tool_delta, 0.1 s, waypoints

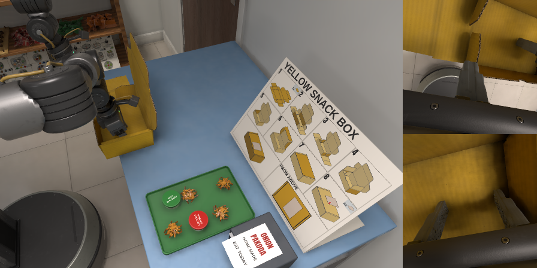R -249 712 593, 20 98 8, 38 0 -92, 70. L -386 622 742, 35 93 -9, 38 -23 -90, 0. Base. Camera 1528, 0 77 64, 100 0 0

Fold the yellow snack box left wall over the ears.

R498500507500499500500 L495459491499506500501 B500500500
